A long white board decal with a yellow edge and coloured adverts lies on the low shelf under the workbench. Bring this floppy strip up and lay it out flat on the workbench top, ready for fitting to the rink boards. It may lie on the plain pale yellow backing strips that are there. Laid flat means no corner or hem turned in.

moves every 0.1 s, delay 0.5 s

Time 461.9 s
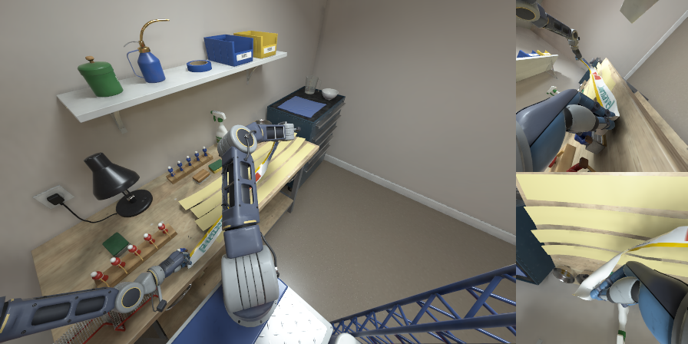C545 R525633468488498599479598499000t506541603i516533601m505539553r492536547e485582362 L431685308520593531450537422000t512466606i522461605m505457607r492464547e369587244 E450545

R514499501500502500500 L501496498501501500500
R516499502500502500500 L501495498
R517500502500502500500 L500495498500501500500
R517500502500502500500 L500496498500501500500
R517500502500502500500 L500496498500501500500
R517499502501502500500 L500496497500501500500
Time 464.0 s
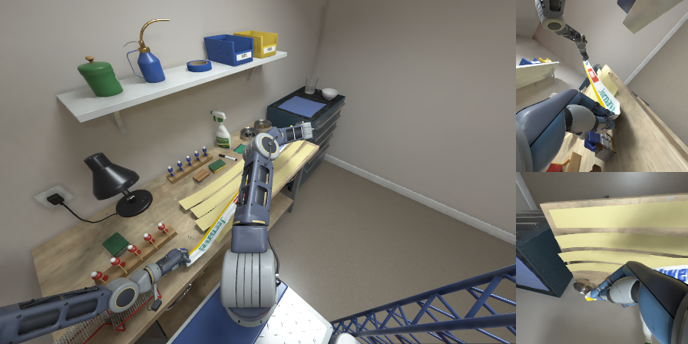C545 R552634473500498600479598502000t506542603i516533602m505539552r492536547e504591365 L431680308524591533446540426000t512465606i523459605m505457607r492464547e368587237 E450545

hold
R501500499
R501502500500501500500
R501505500 L499498497
R501506500 L499499497
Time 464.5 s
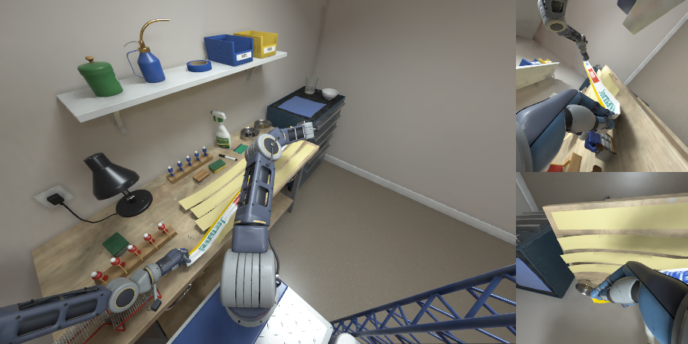C545 R554634473501498600479598502000t506542603i516534602m505539553r492536547e506592365 L432680308524591533446541426000t512465606i523459605m505457607r492464547e368586237 E450545

R503509500501501500500 L499500496
R503511501501502501500 L499501496
R503514501500502501500 L499501497
R504516501500502501500 L500501497
R504517501501503501500 L500501497
R504519501501503501500 L499501497
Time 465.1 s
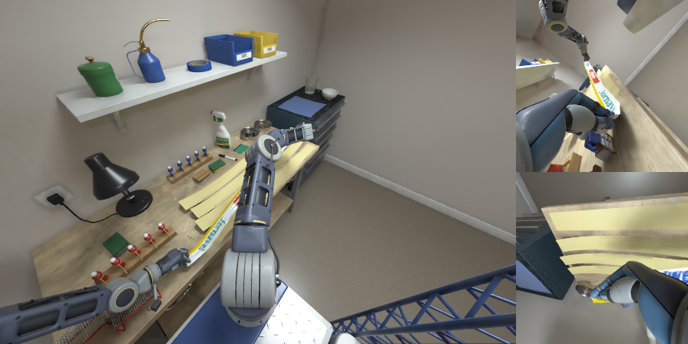C545 R554637474502498600479598502000t506542603i516534602m505539553r492536547e506594366 L431680308524591533446541426000t512465606i523459605m505457607r492464547e367587237 E450545

R504520501501502501500 L499501498
R505521501501503501500 L499502498
R504522501500503501500 L500502498
R505522501500503501500 L500501498
R505522500501503501500 L500501498
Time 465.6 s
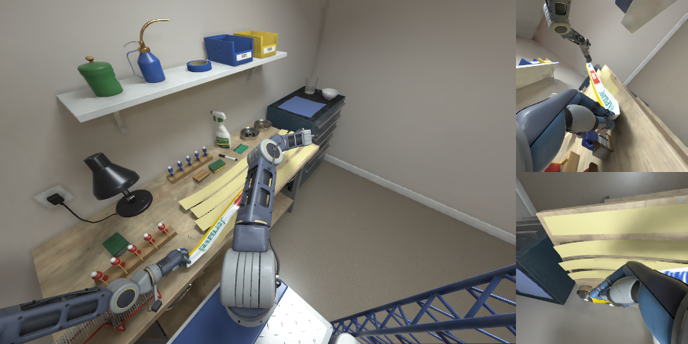C545 R556646475506497600477597504000t506542603i516534602m505539553r492536547e508600367 L431682308524591533446541426000t512465606i523459605m505457607r492464547e367588237 E450545

R504522500501503501500 L499502498
R503520501501503501500 L499502498
R504519500501503501500 L500501498
R504518500501502501500 L500501498
R503517500500502501500 L500502499
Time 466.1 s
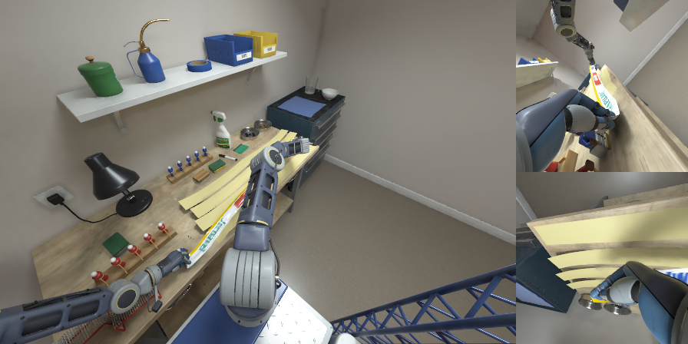C545 R559658476512497599475597506000t506542603i516534602m505539553r492536547e511609367 L431683308524591533446540426000t512465606i522460605m505457607r492464547e367589237 E450545

R502515500500502501500 L499502499
R502512500501502501500 L499502498
R502510499
R502507499500501500500 L500501499
R502504499500501500500 L500501499
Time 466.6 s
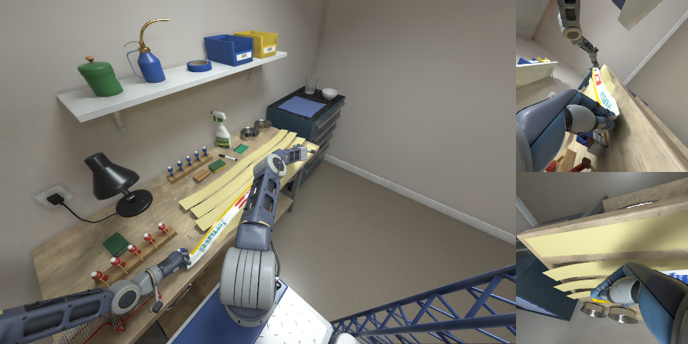C545 R560670477516496599474596508000t506542603i516534602m505539553r492536547e514617367 L431685307524591533446540426000t512465606i522460605m505457607r492464547e366591238 E450545

R501503500
hold
hold
hold
hold
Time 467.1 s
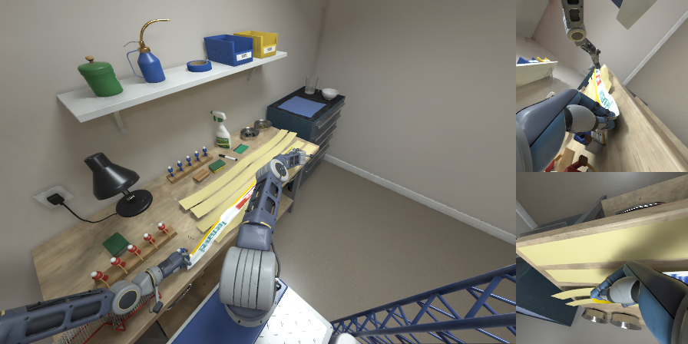C545 R561676477519496598473596509000t506542603i516534602m505539553r492536547e515621366 L431686307524591532446540426000t512465606i522460605m505457607r492464547e366592238 E450545

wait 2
R500500499 Li496507497
R500502498 L499498499t501490497i497502499m500504497r500500502
R499502498 L499498498t500503499i498493501m501494498r500502505
R498501498 L499498498t500512499i499487501m501487499r500502507
R498501498 L499498498t501514499i499484500m500487499r500501505e498502493
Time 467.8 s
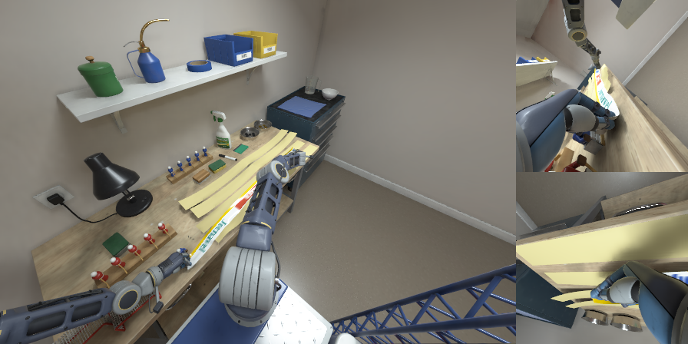C545 R561677477520496598472596509000t506542603i516534602m505539553r492536547e516622366 L431686307524591532446540426000t512465606i522460605m505457607r492464547e366592238 E450545

L499497498t501513499i499486499r500500504e498502492
R500500498 L498497496t500508499i499493499m500496500r500500502e499500492
L497497495t500504499i500498500m500499500e500498493
L497495494t500499500
L498493494
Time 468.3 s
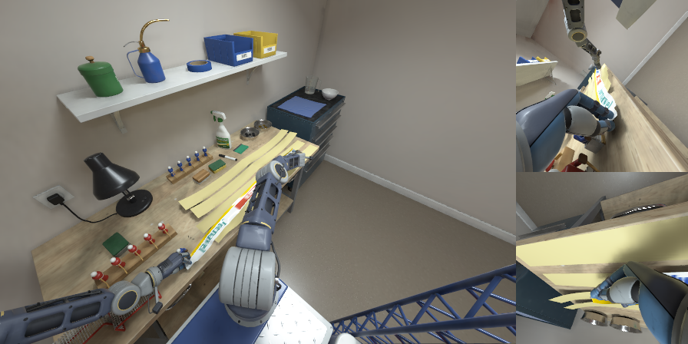C545 R561678476519496598473596509000t506542603i516533602m505539553r492536547e515622366 L431686307524592532446540426012t513473605i520450606m505447606r492466553e366592236 E450545

L499490495
L500486496499501501500
L501480498
L502474499
L504469501
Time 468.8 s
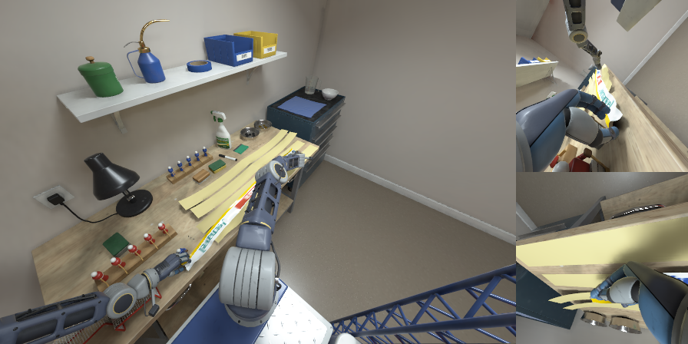C545 R560679476519496598473596509000t506542603i516533602m505539553r492536547e515622366 L429684305524592532446540426023t513479604i520443605m505443606r492466555e366591232 E450545

L506467502501500499500
L507470503503500498500
L506475502504500497500
L505482502503500497500
L503489501502500498500
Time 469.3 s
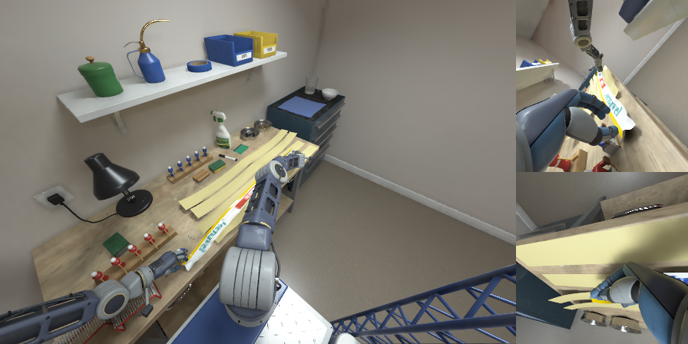C545 R560679476519496598473596509000t506542603i516533602m505539553r492536547e515622366 L429672304523592531445539426022t513478604i520443605m505443606r492466555e369579229 E450545

hold
L501498499
hold
hold
hold
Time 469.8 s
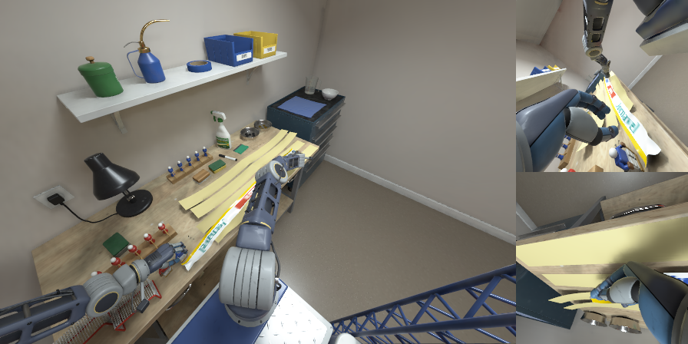C545 R560679476519496598473596509000t506542603i516533602m505539553r492536547e514622366 L432661306527590535446544428022t513478604i520443605m505443606r492466555e372573224 E450545

Rt507501500i500503501m500498502r500500502
Rt507489502i498514504m500498506r500498505
Rt507485501i497522504m500497507r500499505
Rt507483501i497524504m500499507r500499505
Rt506480500i496522501m500500505r500499504
Rt501490500i499508500m500500502r500499503
Rt499496500i499501500m500500502
R501499499
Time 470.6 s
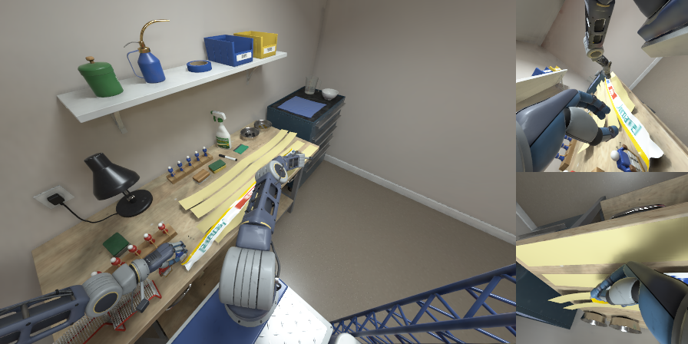C545 R560679476519496598473596509000t508537603i515540603m505537557r492534551e514622366 L432660306527589536446545428022t513478604i520443605m505443606r492466555e372573224 E450545

Ri500498500
R502499498
R502498497t500501500
R504497496i500499500
R505497495
R508498493
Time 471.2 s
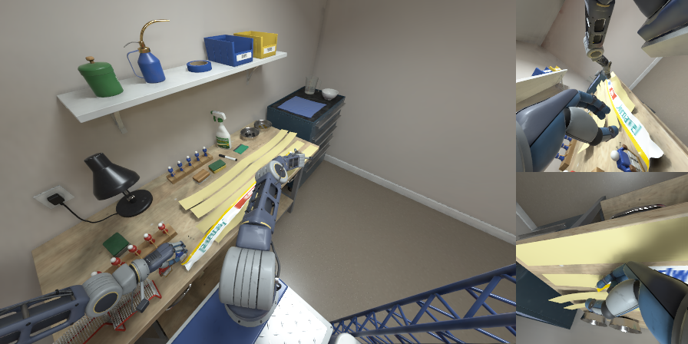C545 R561679476519496598473596509013t513521604i512558605m505536562r492534555e515622366 L432660306527589536446545428022t513478604i520443605m505443606r492466555e372573224 E450545

R510498491
R511497489
R511495487
R511493486
R511489485e494488501
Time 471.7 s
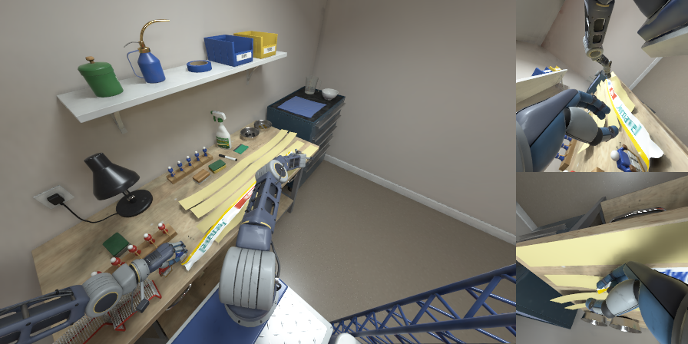C545 R562678474519496598473596509012t513522604i512557605m505536562r492534555e515621366 L432660306527589536446545428022t513478604i520443605m505443606r492466555e372573224 E450545

R510485484
R508481483
R506478483
R503477485
R502478486
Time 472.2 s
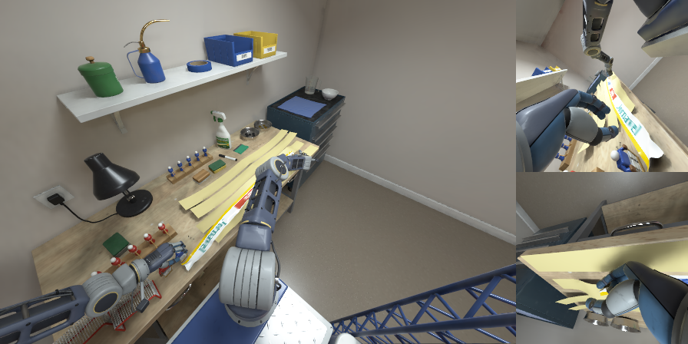C545 R568676468519496598473596509012t513522604i512557605m505536562r492534555e514616367 L432660306527589536446545428022t513478604i520443605m505443606r492466555e372573224 E450545

R501482489
R501487493
R501494496
hold
hold
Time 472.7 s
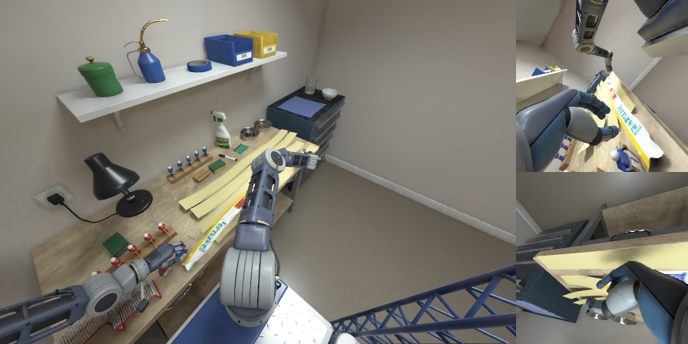C545 R571666460519496598473596509012t513522604i513557605m505536562r492534555e509604367 L432660306527589536446545428022t513478604i520443605m505443606r492466555e372573224 E450545

hold
hold
R500499499501502502500
R500498499501503505500
R499498498501504508500
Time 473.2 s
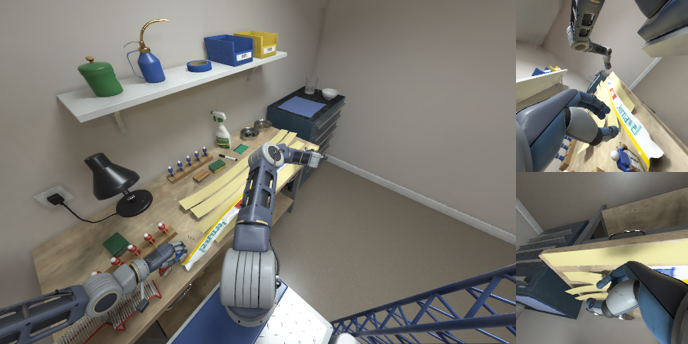C545 R571662458519496598473596509012t513522604i513557605m505536562r492534555e508601367 L432660306527589536446545428022t513478604i520443605m505443606r492466555e372573224 E450545

R499498498502506509500
R498498498502508512500
R498497498503509515500
R498497497503509515500
R497498498503509515500
R497497498503509516500
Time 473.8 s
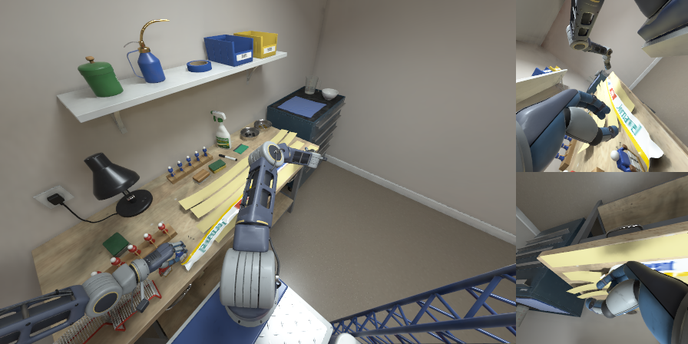C545 R571661457526496596464592513012t513522604i513557605m505536562r492534555e508599367 L432660306527589536446545428022t513478604i520443605m505443606r492466555e372573224 E450545

R498497498503509516500
R497498498503509515500
R497498498503509515500
R498498497503509515500
R498497498503509516500
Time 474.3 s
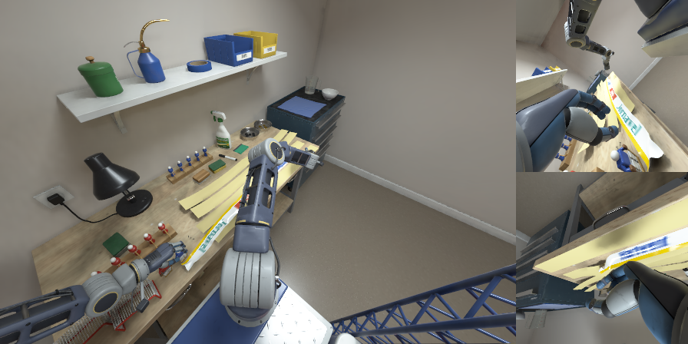C545 R570661456542501591443578526012t513522604i513557605m505536562r492534555e509595366 L432660306527589536446545428022t513478604i520443605m505443606r492466555e372573224 E450545

R497497498503509516500
R497498497503508516500
R497498497503508516500
R498498498503508516500
R497498498503507516500
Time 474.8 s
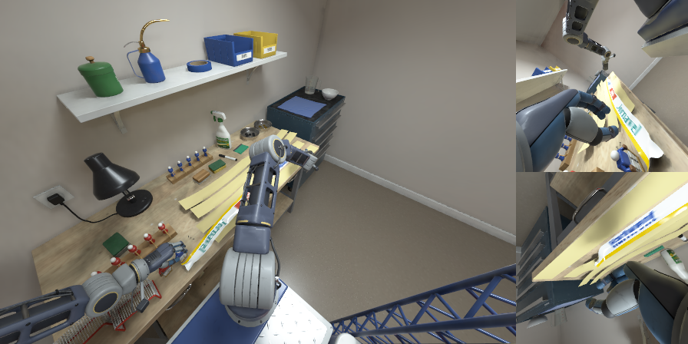C545 R569660455556511582429557540012t513522604i513557605m505536562r492534555e510591365 L432660306527589536446545428022t513478604i520443605m505443606r492466555e372573224 E450545

R497498497504507516500
R497498497504507516500
R497498497503507516500
R497497497503507517500
R497498497504507517500
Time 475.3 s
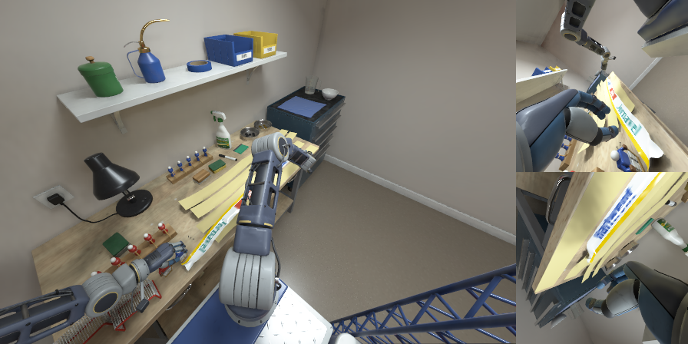C545 R567660454562525574422532554012t513522604i513557605m505536562r492534555e512587363 L432660306527589536446545428022t513478604i520443605m505443606r492466555e372573224 E450545

R497498497504507516500
R497498497503507516500
R497498497503507516500
R497498497504507516500
R497498498504507517500
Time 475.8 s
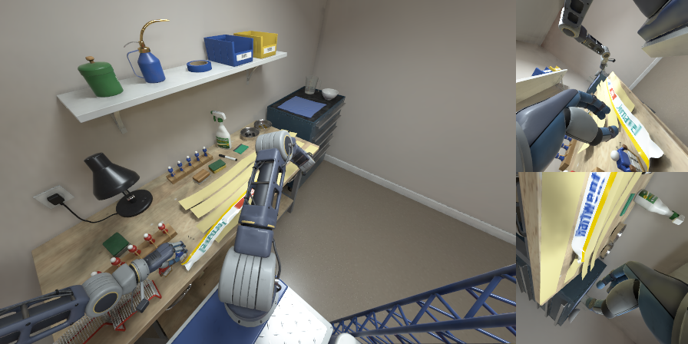C545 R565660453562539568425504566012t513522604i512557605m505536562r492534555e515583361 L432660306527589536446545428022t513478604i520443605m505443606r492466555e372573224 E450545

R498498498503507517500
R498498498503506517500
R498498497504505517500
R498499497504505517500
R498499498504505517500
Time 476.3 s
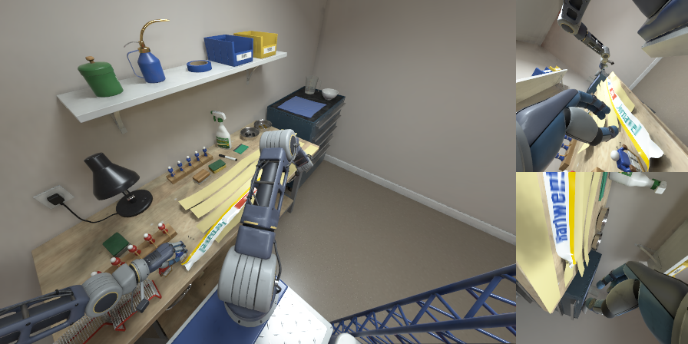C545 R563660452557553563437478575012t513522604i512557605m505536562r492534555e519581360 L432660306527589536446545428022t513478604i520443605m505443606r492466555e372573224 E450545

R498499498504505517500
R498500498504505517500
R498501498504505517500
R497501498503505517500
R498501498503505517500
